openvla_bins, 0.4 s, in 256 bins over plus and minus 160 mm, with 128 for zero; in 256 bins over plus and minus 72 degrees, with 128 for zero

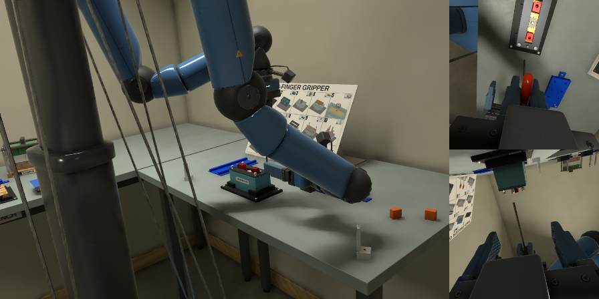R 148 37 990, -55 -17 82, -83 23 -51, 80. L 107 -64 1037, 11 96 27, 78 -25 58, 16. Base. Camera 1238, -10 -96 -27

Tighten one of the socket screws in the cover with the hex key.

128 128 128 128 128 128 218 117 128 132 125 101 120 24 128 128 128
